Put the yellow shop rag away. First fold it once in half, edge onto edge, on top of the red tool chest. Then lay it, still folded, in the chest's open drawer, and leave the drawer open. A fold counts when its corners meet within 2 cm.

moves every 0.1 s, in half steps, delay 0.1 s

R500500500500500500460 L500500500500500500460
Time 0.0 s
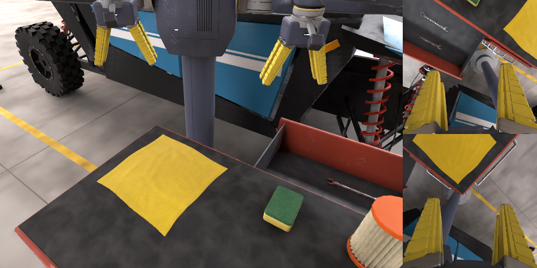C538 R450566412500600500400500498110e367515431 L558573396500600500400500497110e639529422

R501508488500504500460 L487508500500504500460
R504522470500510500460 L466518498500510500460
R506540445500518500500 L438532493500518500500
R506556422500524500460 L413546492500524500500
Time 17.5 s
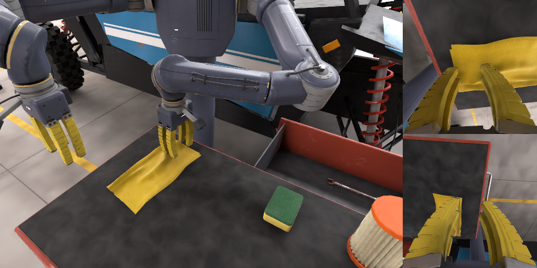C538 R424593355500600500421500561046e372533424 L482625393499600500439499421046e568573389

L498508501
L498504501500500500497
hold
L502502499500500500500
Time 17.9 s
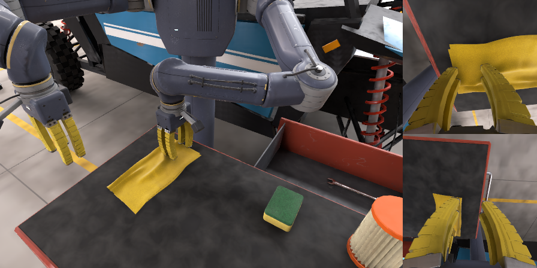C538 R423593355500600500421500561046e372533424 L481627393500600500438500421046e567573389

L500502500
L500504500
hold
hold
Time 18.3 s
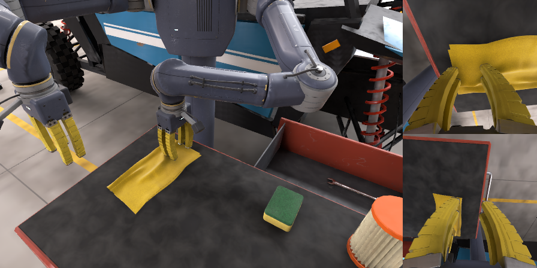C538 R424593355500600500421500561046e372533424 L481627393500600500438500421045e567573389

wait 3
L500502500
L500504500
L500506500
L500506500
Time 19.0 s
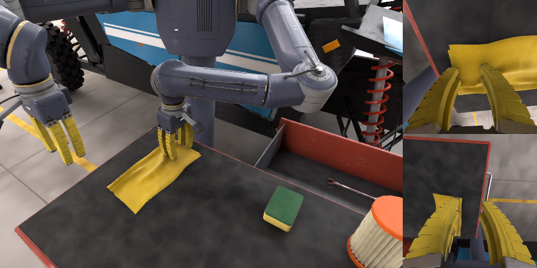C538 R423593355500600500421500561046e372533424 L482628393500600500438500421045e567574390

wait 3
L500504500
hold
L500506500500500500496
L500506500500500500509
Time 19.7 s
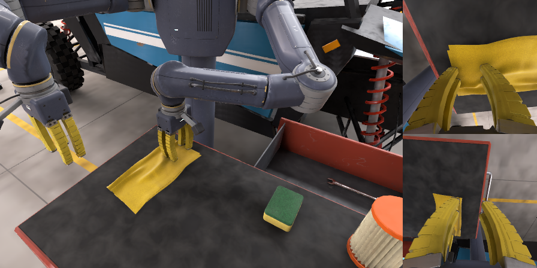C538 R424593355500600500421500561046e372533424 L481629393500600500438500421045e567574390

hold
hold
hold
hold
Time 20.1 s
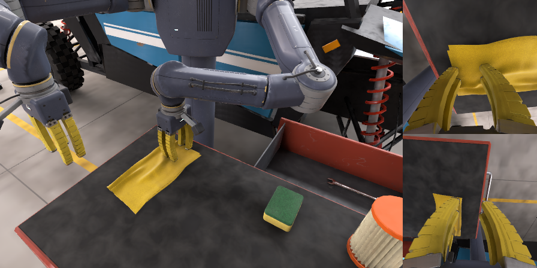C538 R424593355500600500421500561046e372533424 L481629393500600500438501421043e567574390

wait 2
L501506502500500500490
L501506502500500500490
L501506502500500500490e502494499
Le501492497
hold
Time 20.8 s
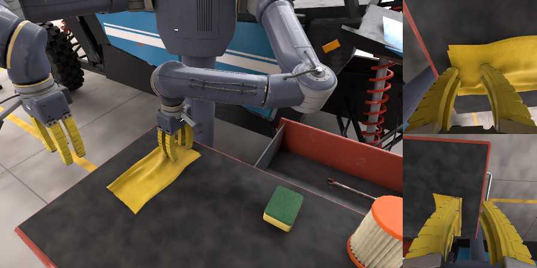C538 R424593355500600500421500561046e372533424 L481629393500600500438500421045e567573389

L502506499500500500490
L502506499500500500490
L500506500500500500490
L500506500500500500490
